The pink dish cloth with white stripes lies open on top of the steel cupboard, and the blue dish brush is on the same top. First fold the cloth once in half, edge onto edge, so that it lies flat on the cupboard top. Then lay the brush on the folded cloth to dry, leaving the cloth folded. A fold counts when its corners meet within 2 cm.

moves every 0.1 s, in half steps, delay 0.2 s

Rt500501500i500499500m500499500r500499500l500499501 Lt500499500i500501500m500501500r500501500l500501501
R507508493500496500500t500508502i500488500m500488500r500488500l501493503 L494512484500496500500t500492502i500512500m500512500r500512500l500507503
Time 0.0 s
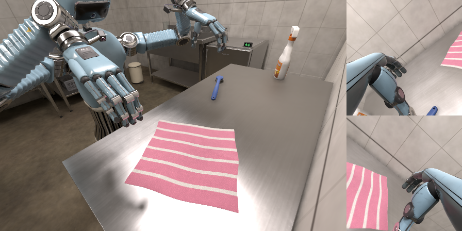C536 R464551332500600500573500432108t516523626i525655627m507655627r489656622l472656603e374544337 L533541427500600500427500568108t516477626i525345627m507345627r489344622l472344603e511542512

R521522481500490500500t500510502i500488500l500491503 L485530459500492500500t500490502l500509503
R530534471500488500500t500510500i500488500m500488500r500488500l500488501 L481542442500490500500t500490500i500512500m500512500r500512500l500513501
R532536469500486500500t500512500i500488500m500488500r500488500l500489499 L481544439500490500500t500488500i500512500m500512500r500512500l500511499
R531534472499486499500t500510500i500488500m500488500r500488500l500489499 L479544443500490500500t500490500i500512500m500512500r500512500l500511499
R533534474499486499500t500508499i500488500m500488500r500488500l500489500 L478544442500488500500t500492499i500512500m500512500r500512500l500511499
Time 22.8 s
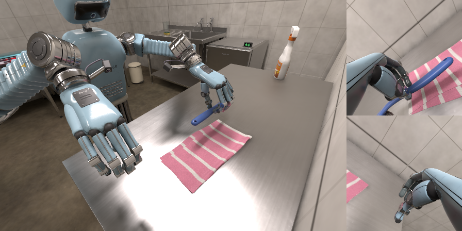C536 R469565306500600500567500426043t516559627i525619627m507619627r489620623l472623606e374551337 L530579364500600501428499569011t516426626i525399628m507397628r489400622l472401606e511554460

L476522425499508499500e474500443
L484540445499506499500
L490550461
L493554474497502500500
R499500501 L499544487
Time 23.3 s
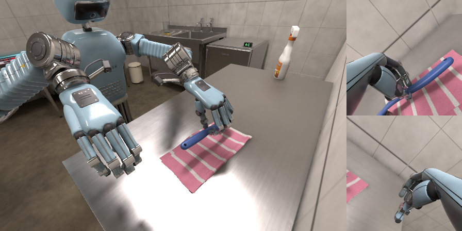C536 R469565306500600500567500426043t516559627i525619627m507619627r489620623l472623606e374550337 L524585342500600502434499575011t516426626i525399628m507397628r489400622l472401606e504556444

L501532499t500494498i499504499m500504499r500501500l500502500
L503516503t500496499m500503500
Li500502500
R501500499 L503514503r500501500
hold
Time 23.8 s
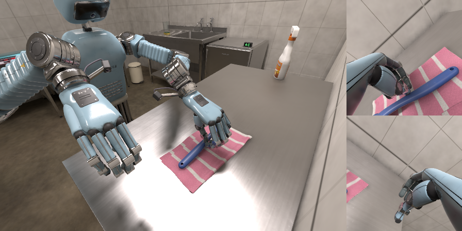C536 R469565306500600500567500426043t516559627i525619627m507619627r489620623l472623606e374551337 L523592339501600500435500576000t517416623i524405626m506404626r489401622l472403606e503559443

Lt500499500
Lt499507503i500501501m500502501r500504500
L501498501t499508503
L501498504r500504500
Lt500503501
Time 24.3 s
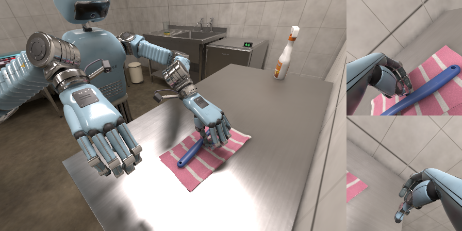C536 R469565306500600500567500426043t516559627i525619627m507619627r489620623l472623606e374551337 L523594340500600500435500576000t516420625i525406627m506405627r489404622l472403606e503560444

hold
hold
Lt500503500
Lt500500499i500502499m500501499
Lt501496498i499504498m500502499
